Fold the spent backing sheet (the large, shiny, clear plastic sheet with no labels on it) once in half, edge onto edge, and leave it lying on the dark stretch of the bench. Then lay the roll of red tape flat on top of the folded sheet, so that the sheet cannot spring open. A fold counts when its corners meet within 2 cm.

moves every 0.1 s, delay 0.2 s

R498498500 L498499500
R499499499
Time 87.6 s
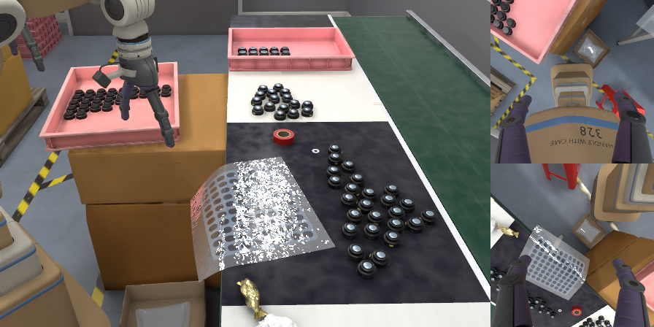C535 R452612435500600500428500569126t500426646i500574647e408546402 L365607510500600500572500431126t500575646i500426647e308544520

R502499496501498499500
R506500492504496498500
R509502486506494497500
R514504481507491496500
R518507477509488495500e500513471
R520512474511485493500e499518465
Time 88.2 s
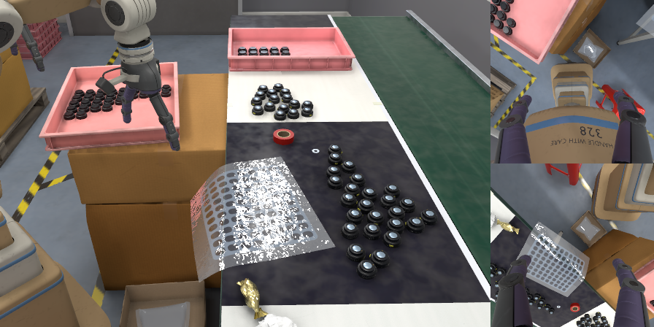C535 R456613430503600506423498564126t500426646i500574647e408549394 L365606510500600500572500431126t500575646i500426647e308544520

R521518475512483491500e501525461
R523526477512480489500e503533460
R523533484513478487500
R523539494513475485500
R522543507513472482500
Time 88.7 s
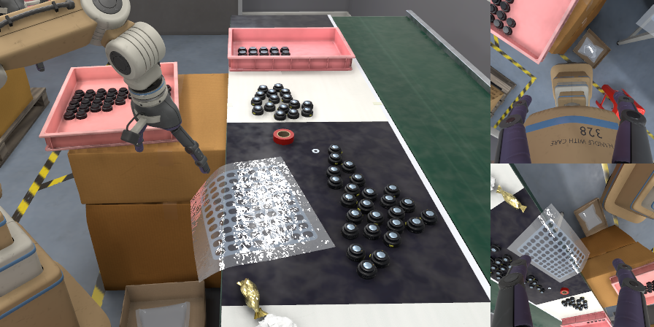C535 R468624418511595530407499536126t500426646i500574647e409564374 L365607510500600500572500431126t500575646i500426647e308544520

R521545523513470479500e515556479
R518545541512468476500e520559488
R516540558511467472500e524558500
R512531573510467469500e527552513
R506520586510466467500e530544523
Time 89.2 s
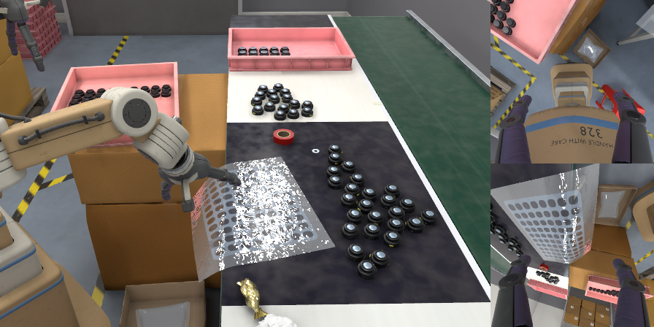C535 R480648430517579559406532486126t500426646i500574647e418593365 L365606510500600500572500431126t500575646i500426647e308544520

R500507594509466464500e530535532
R494496596507468461500e529525538 Le502502498
R490489593504471460500e529515543
R491487584498474459500e526505547
R497498567488481460500e523497550
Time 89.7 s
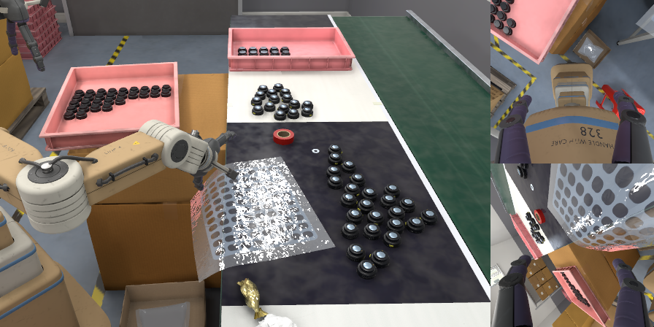C535 R483654477517558580463579451126t500426646i500574647e433609382 L365607510500600500572500431126t500575646i500426647e308544520

R505504550480487460500e520488553
R511500537476490461500e515480553
R514490528475491461500e510477548
R515482519477493464500e505475542
R516477512478495466500e501475537
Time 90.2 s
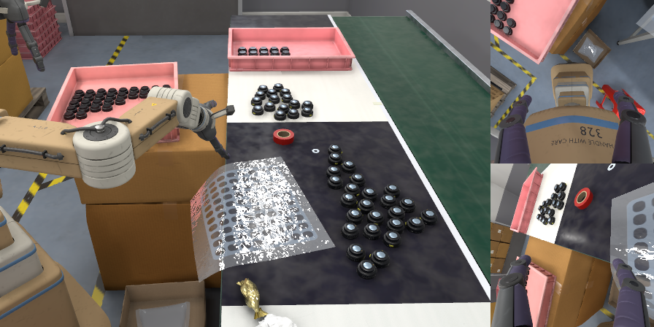C535 R485654505532563571531564430126t500426646i500574647e442605404 L365606510500600500572500431126t500575646i500426647e308544520

R516477505481498472500e498479529
R515481499485501479500e498484524
R511485496489502485500
R505491497493502491500
hold
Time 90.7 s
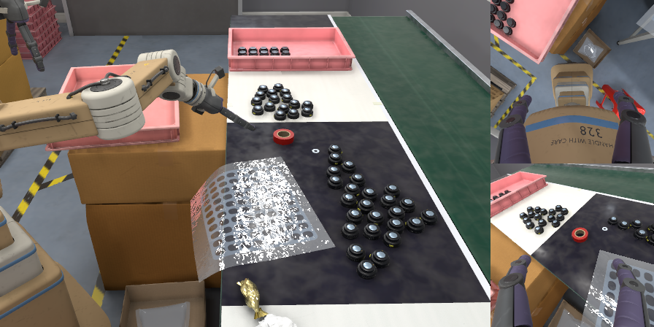C535 R495644510562560550558507419126t500425646i500574647e442592421 L365606510500600500572500431126t500575646i500426647e308544520

R499498500
R499498499
hold
hold
hold
R498498500
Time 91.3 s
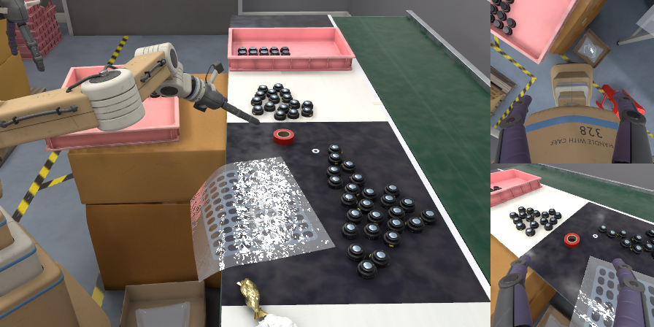C535 R496642509566559547557500418126t500425646i500574647e442591422 L365606510500600500572500431126t500575646i500426647e308544520

R497497500
R497496500
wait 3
L498500500
Re500503501 L498503500e499502500
R498497500e500505501 L498507500e497505500
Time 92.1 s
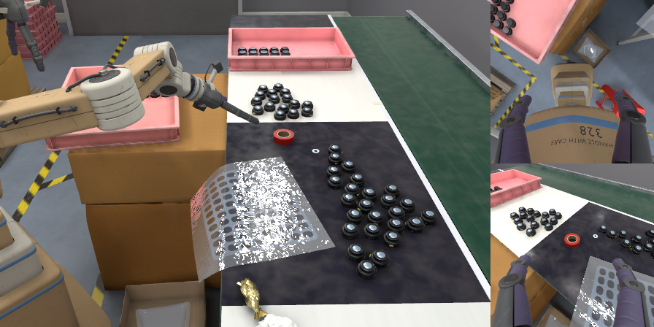C535 R496642509566559547557500418126t500425646i500574647e442591422 L365607510500600500572500431126t500575646i500426647e308544520

Re500507501 L498510500e497509500
Re500508501 L499512500e498512500
Re500509501 L499515500e499515501
R499497500e500510502 L498517500e499517502
Re500511502 L498518500e499519502
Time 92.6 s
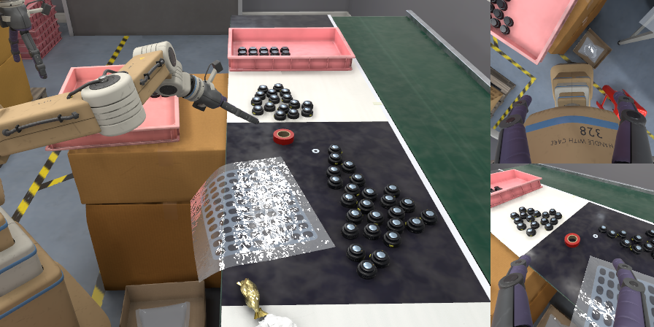C535 R496642509566559547558500418126t500425646i500574647e442594422 L365612510500600500572500431126t500575646i500426647e306547520

Re500512502 L498519500e500520502
Re500512503 L498520500e500520502
Re499512503 L498519500e500520502
Re499512503 L498518500e500519501
Re500512503 L498517500e501518501
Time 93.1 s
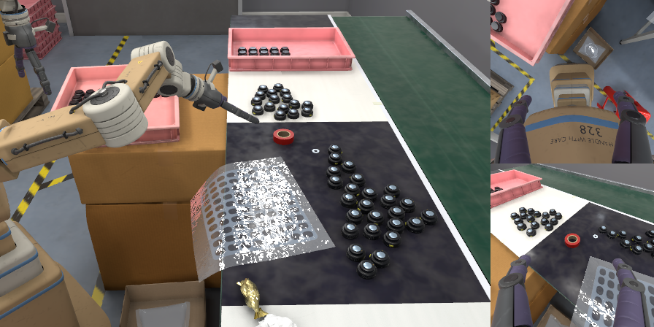C535 R496642509566559547558500418126t500425646i500574647e441600423 L365624510500600500572500431126t500575646i500426647e305559522

R499498500e500510503 L498514500e502517502
Re500508503 L498511499e504515502
R498499500e500507503 L499509499e505512502
R498499500e500505503 L499506499e505509501
L498502500e504505500
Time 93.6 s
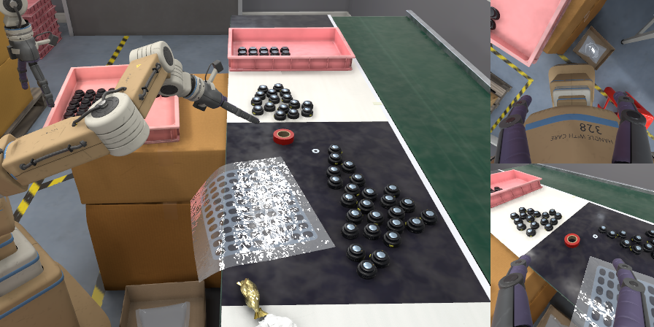C535 R496642509566559547558500418126t500425646i500574647e441605424 L365632510500600500572500431126t500575646i500426647e305566523

hold
hold
R509512507501500498500t500503500i500497500
R520524515503500496500t500512500i500488500
R525530518503500495500t500512500 L499500500
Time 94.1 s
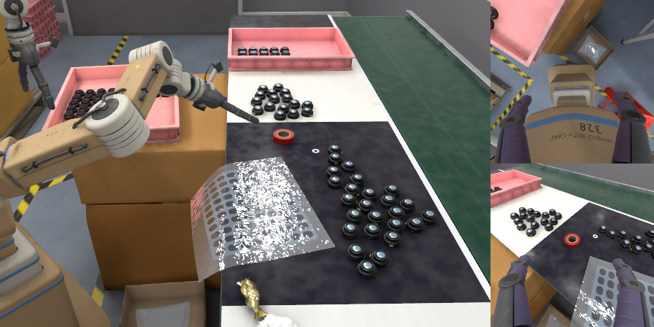C535 R497643510567558547557500418126t500426646i500573647e442607425 L364632510500600500572500431126t500575646i500426647e305567523

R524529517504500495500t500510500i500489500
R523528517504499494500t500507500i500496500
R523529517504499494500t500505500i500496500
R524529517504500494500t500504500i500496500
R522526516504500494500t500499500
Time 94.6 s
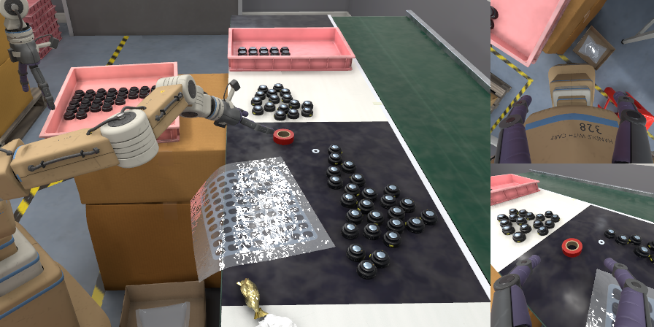C535 R510658519571550550558500418101t500442647i500560647e444616430 L365632510500600500572500431126t500575646i500426647e305567523

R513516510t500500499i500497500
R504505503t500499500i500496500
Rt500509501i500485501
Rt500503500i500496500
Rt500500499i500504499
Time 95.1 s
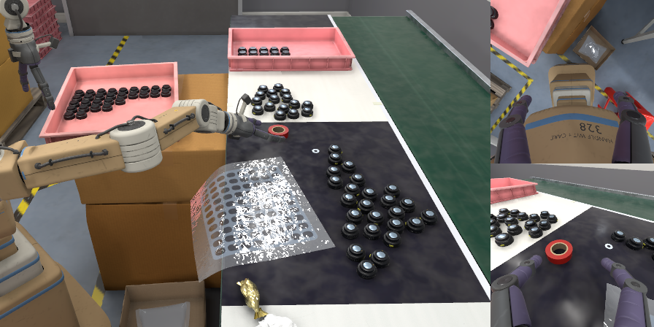C535 R518667524573544552558500418090t500445647i500551647e444624436 L365632510500600500572500431126t500575646i500426647e305567523

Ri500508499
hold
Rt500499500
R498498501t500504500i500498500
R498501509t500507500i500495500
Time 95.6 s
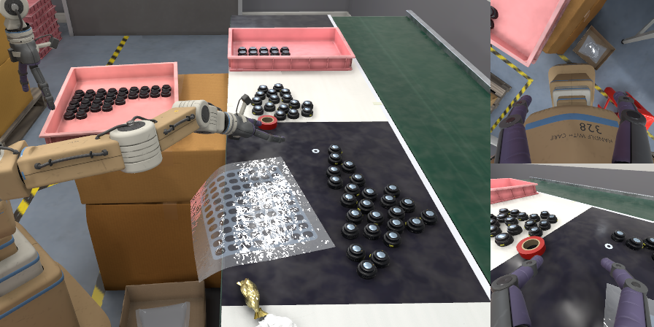C535 R518667524573544552558500418093t500445646i500554647e445624436 L365632510500600500572500431126t500575646i500426647e305567523

R498505519t500506500
R498508526i500495500
R497509527
R498508526i500494500
R497508526t500498500i500499500
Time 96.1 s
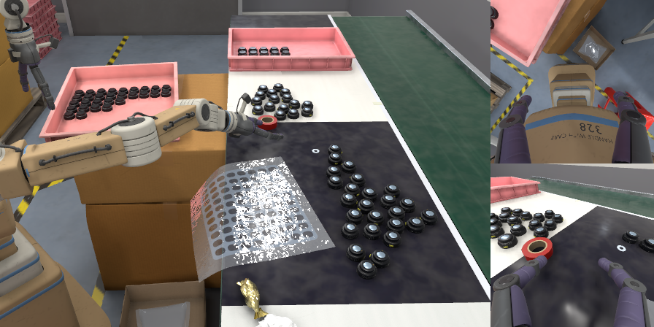C535 R518671534573544552558500418081t500451646i500549647e442628448 L365632510500600500572500431126t500575646i500426647e305567523

R499507524t500502500i500493500
R502510518t500500501i500502500
R503515510
R502513504t500498501e470522537
R499511501e474518527
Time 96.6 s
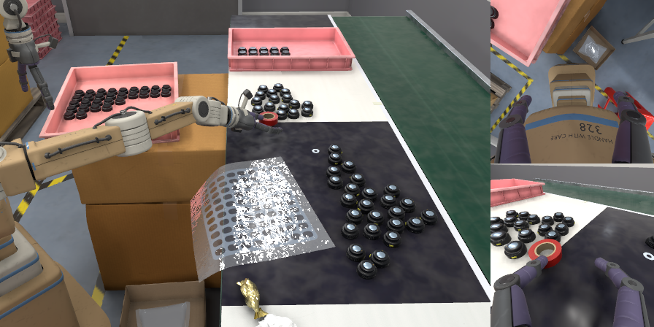C535 R519673545573542553558502418077t500453646i500546647e432634466 L364632510500600500572500431126t500575646i500426647e306567523

R496510500e485511513
Re495506504
Rt500499500
hold
R496509497
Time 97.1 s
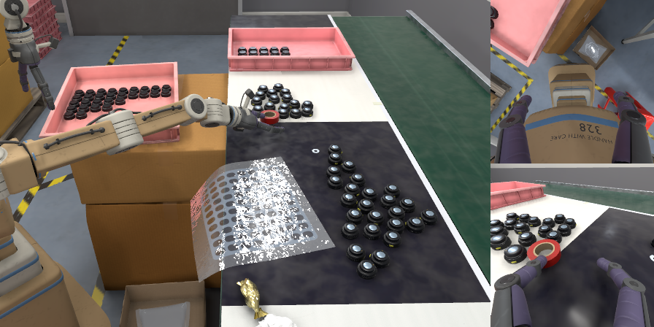C535 R520673546573542554558503418080t500451646i500548647e426638473 L364633510500600500572500431126t500575646i500426647e306568523

R496505497496500498500e511489488
R494498496496500497500e520480478
R495492495496500495500
R497488496497500494500t500501500
R498488498499500495500
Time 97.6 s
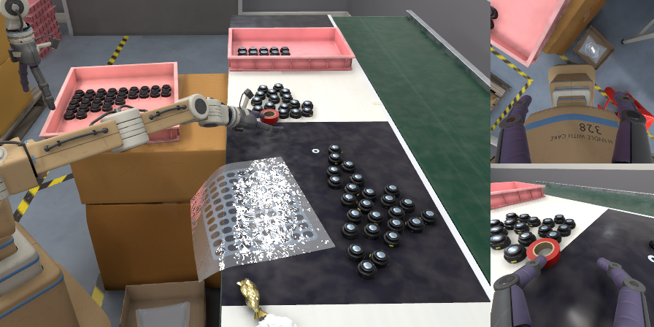C535 R520672546574541553557501418081t500451646i500548647e430634468 L365633510500600500572500431126t500575646i500426647e306568523

hold
R498496498
hold
hold
hold
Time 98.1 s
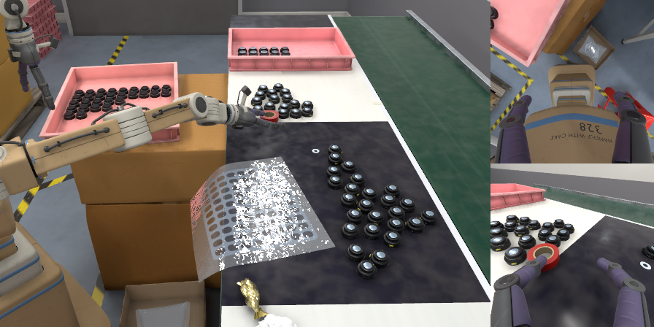C535 R520669546576538552557497418080t500451646i500548647e433631465 L365632510500600500572500431126t500575646i500426647e305567523

R497498498
R496498498
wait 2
R498498498
L498500500
R498497498e501503500 L499503500e503505501
Re502504499 L499507500e504510501
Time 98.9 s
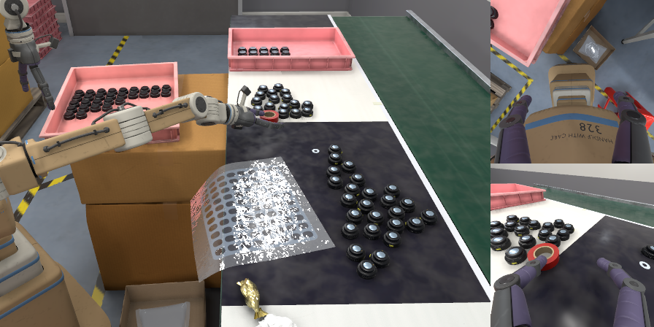C535 R520669545576538552557497418080t500451646i500548647e433630464 L365632510500600500572500431126t500575646i500426647e305567523

R498497499e503504499 L499510500e505514502
Re503505499 L498513500e506516503
Re503506499 L498515500e507519503
Re504507499 L499517500e507522504
Re504508499 L499519500e508524504
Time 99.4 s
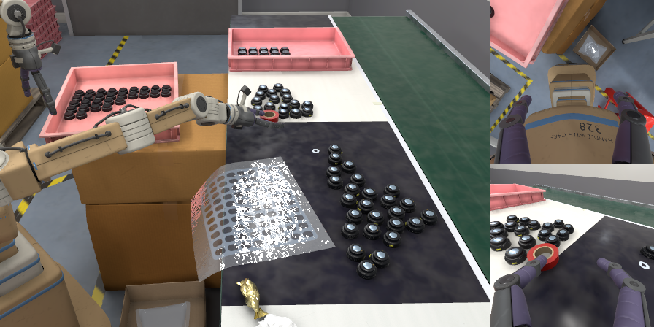C535 R520669545576538552557497418080t500451646i500548647e436631462 L365638510500600500572500431126t500575646i500426647e307574525

Re503509499 L498520500e508524504
Re503509500 L498520500e509525504
R498498499e502509500 L498519500e509525504
Re502510501 L498518499e509523504
Re501510501 L498516499e507520503
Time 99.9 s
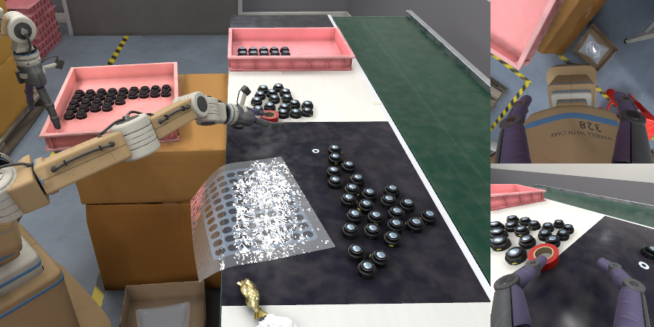C535 R520669545576538552557497418080t500451646i500548647e438634460 L365648510500600500572500431126t500575646i500426647e310584527

R498498499e501509502 L498515500e506518504
Re500508503 L498513500e505515505
R498499500e500506503 L498509500499500500500e504510504
L499505500e503507503
hold
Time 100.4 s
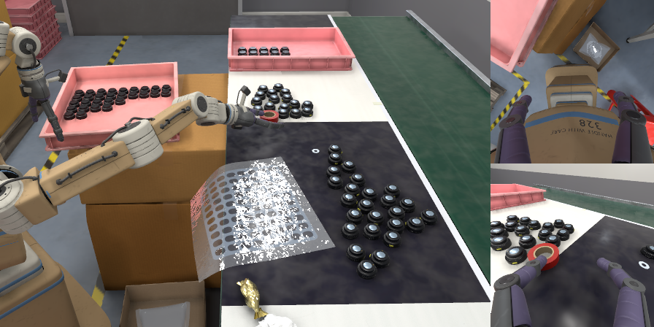C535 R519669545576538552557497418080t500451646i500548647e439638459 L365657510500600500572500431126t500575646i500426647e313595530

hold
R499499499
hold
hold
R506501505502500500500
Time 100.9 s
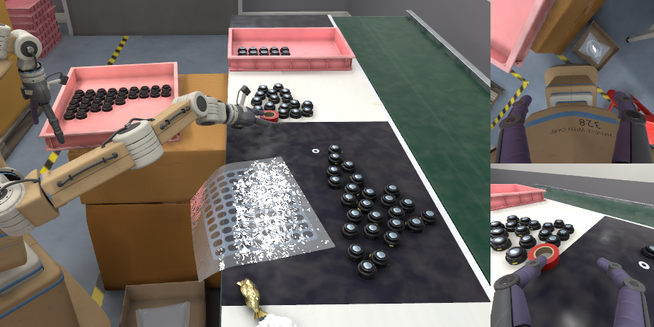C535 R520669545576538552557497418080t500451646i500548647e439638459 L365658510500600499572500431126t500575646i500426647e313595530

R514502510504500500500
R511504509
R504504504502499499500
R500504501
R499505499
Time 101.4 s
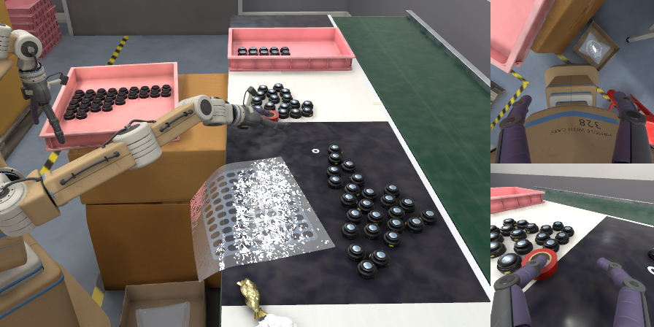C535 R524671549576537553557500418080t500451646i500548647e436643466 L365658510500600499572500431126t500575646i500426647e313596530

R498503499
R498500498
R497499495
R496499490
R494499485
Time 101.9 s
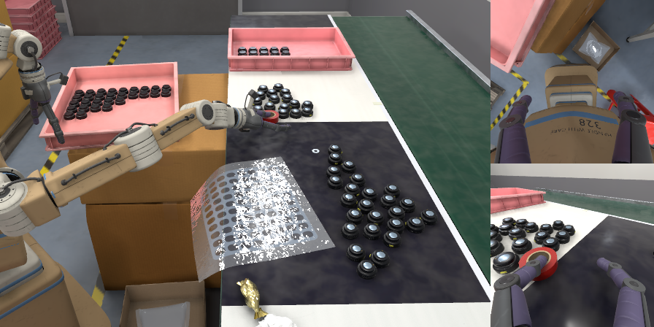C535 R525673549576535554558500419080t500451646i500548647e437645466 L365658510500600499572500431126t500575646i500426647e313595530

R492499481
R491499480499500500500
R492498479
R492498480
R493499481
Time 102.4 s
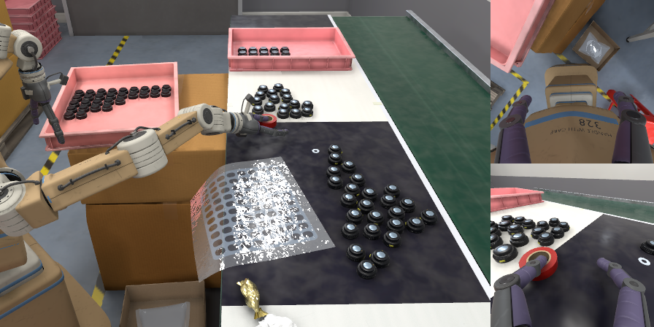C535 R522673540576535554558500418080t500451646i500548647e443640451 L365658510500600499572500431126t500575646i500426647e313596530

R495499488
hold
hold
hold
R499492500t500497500i500503500
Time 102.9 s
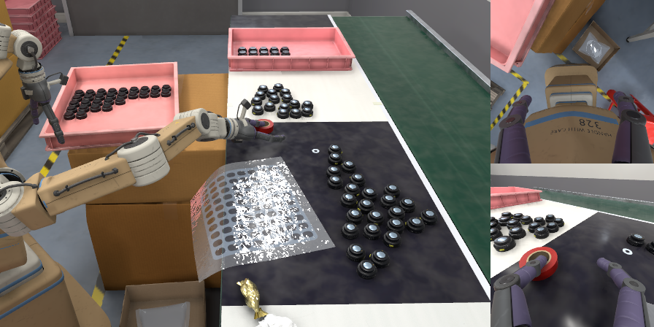C535 R520673534576536554558500418080t500451646i500548647e445639444 L365658510500600499572500431126t500575646i500426647e313596530

R497486501t500496500
R489487509499497501500
R480493517497494503500t500499500
R476498522496493505500
R477499521496493505500
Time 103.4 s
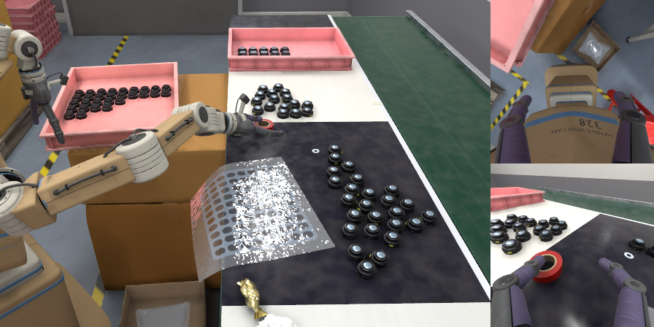C535 R517670537574537556560500420086t500448646i500550647e444637445 L365658510500600499572500431126t500575646i500426647e313596530

R485499513
hold
hold
hold
hold
hold
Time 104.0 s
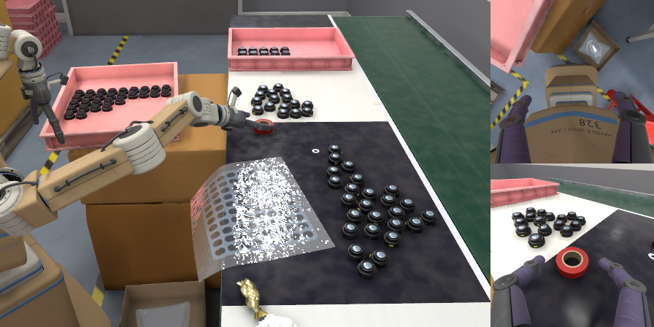C535 R510670544568544559566500425086t500448646i500550647e442635450 L365658510500600499572500431126t500575646i500426647e313596530

R499498500
hold
R499498500
R499498500
hold
R499500501t500502500i500499500
R504507504t500508500i500490500
R509514508t500504500i500497500
R510514509t500509500i500487500
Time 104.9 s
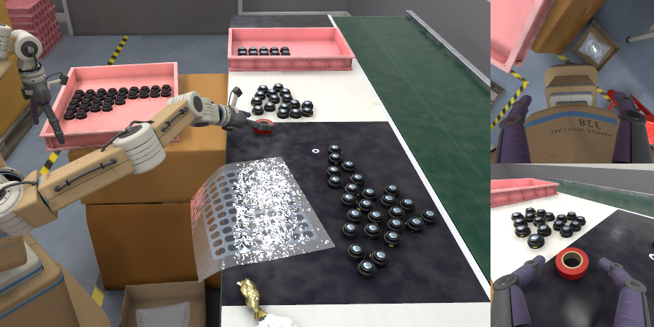C535 R511671545568544559566500425081t500451646i500548647e442636452 L365658510500600499572500431126t500575646i500426647e313596530

R507510506t500499500i500502500
R502504502
hold
hold
hold
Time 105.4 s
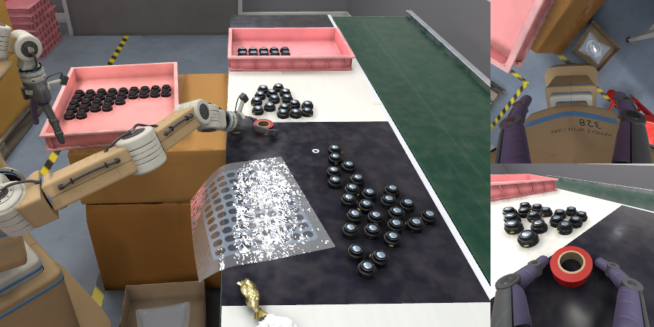C535 R515677548568544559566500425077t500453646i500546647e441640456 L365658510500600499572500431126t500575646i500426647e313596530

Rt500506500i500494500
Rt500512500i500488500
Ri500488500
Rt500503500i500495500
Rt500510498i500484497
Rt500520495i500472492
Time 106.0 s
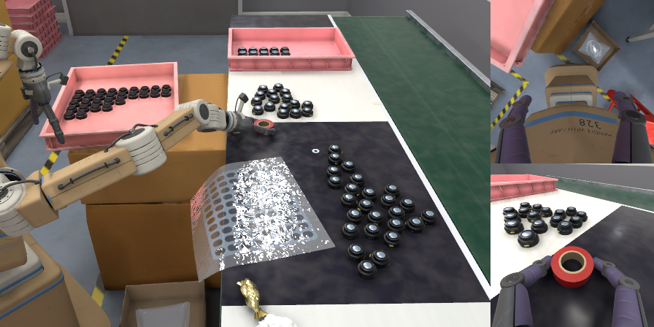C535 R515677548568544559566500425058t500462646i500537647e441640456 L365658510500600499572500431126t500575646i500426647e313596530

Rt500525493i500465488
Rt500523494i500468490
Ri500468491
Rt500521495i500470492
Rt500520496i500472493
R498496499t500519496i500473493
R495489496t500518496i500474493
R491482491i500474494
R485481483500501500500t500517497i500475494
R479484477500503500500
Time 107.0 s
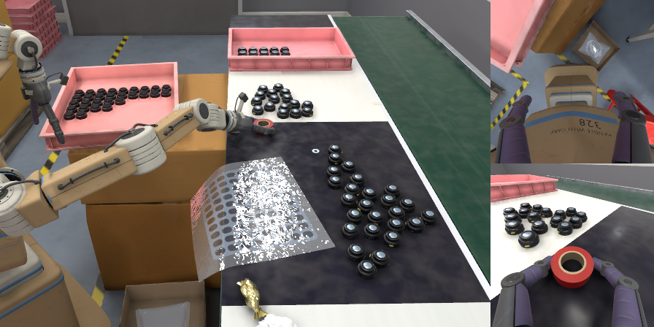C535 R514674547568543560566500425054t500465645i500535646e441638454 L365658510500600499572500431126t500575646i500426647e313596530

R474486470500504500500
R471488466500504500500
R469490464500504501500
R469490464499504501500t500516497i500476495
R469490464499505500500i500477495e497487478
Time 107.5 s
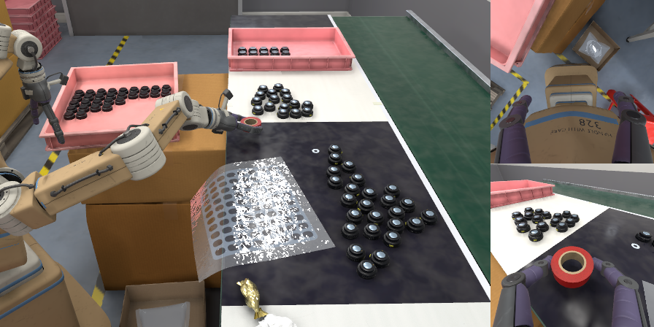C535 R502667532571543556562500421054t500465646i500535646e444631436 L365658510500600499572500431126t500575646i500426647e313596530

R472490467499505500500
R482493479t500515497
R493497492
hold
hold
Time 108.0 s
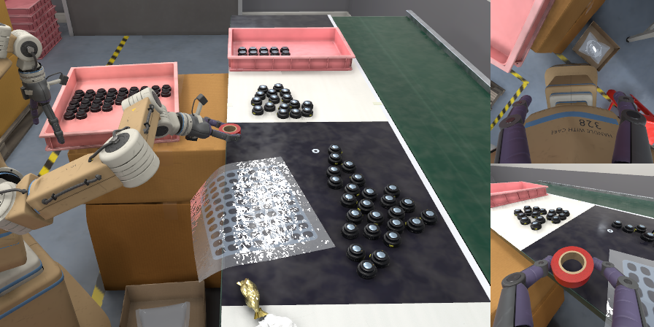C535 R489663517574543551557500418054t500465646i500535646e443626428 L365658510500600499572500431126t500575646i500426647e313595530

hold
L498498500
R499499500 L498496500
Re501498501 L498494499e500495497
Re501496501 L498492499e500492498
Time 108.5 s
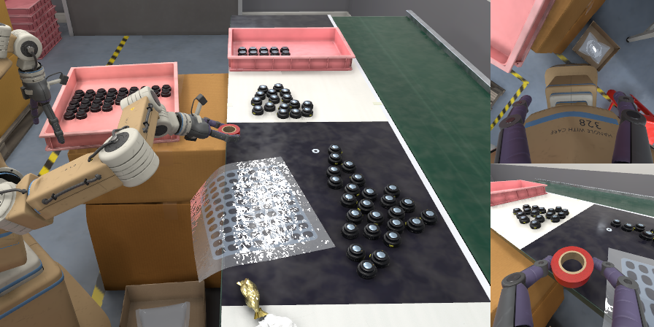C535 R489664517574543551557500418054t500465646i500535646e443626428 L365658510500600499572500431126t500575646i500426647e313595530

Re501495501 L498490500e500490498
R498500500e501496501 L499489501e499489497
Re501494501 L499487500e499487497
Re501493501 L498485499e499485497
Re501492501 L498483500e499484496
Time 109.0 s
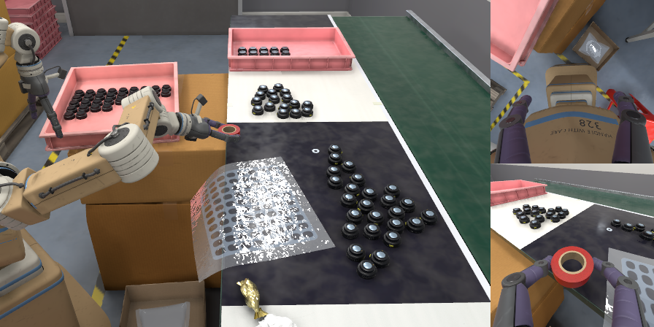C535 R489664517574543551557499418054t500465646i500535646e443623428 L365652510500600499572500431126t500575646i500426647e311589528

Re501492501 L498482500e499483496
Re501492501 L499481500501500499500e499481496
Re501490501 L499479500e498479495
Re501490501 L498479500e499480495
Re501491501 L498478500e498480494
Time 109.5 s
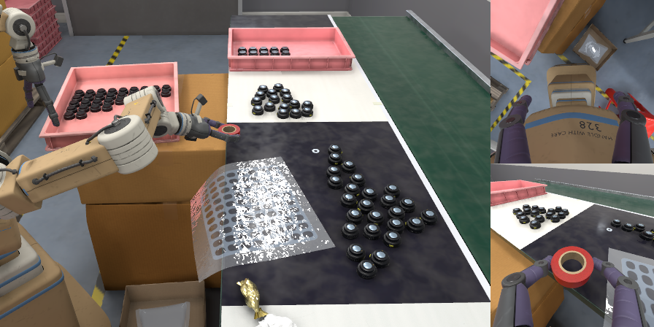C535 R489664517574543551557499418054t500465646i500535646e443618428 L365643510500600500572500431126t500575646i500426647e310581527

Re501491501 L498477500e498479493
Re500490501 L499476500e498479493
Re500490502 L499476500e499479493
Re500490502 L498476500e499480494
Re500490502 L498477500e499480495
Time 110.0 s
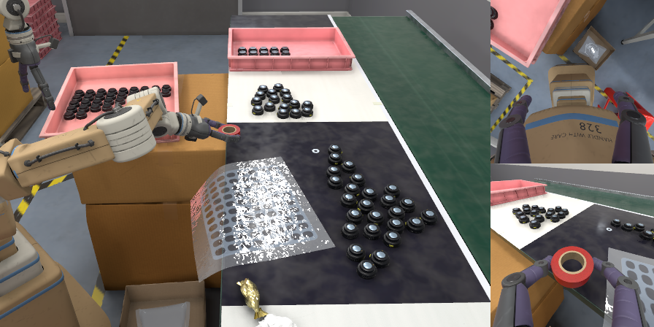C535 R489664517574544551557499418054t500465646i500535646e443611429 L365630510500600500572500431126t500575646i500426647e307567523

Re500490503 L499479500e499480496
Re500490503 L499479500e499480496
Re499490503 L498478500e499479496
Re499489503 L498478500e499479497
Re499489504 L498479500499500500500e500480498
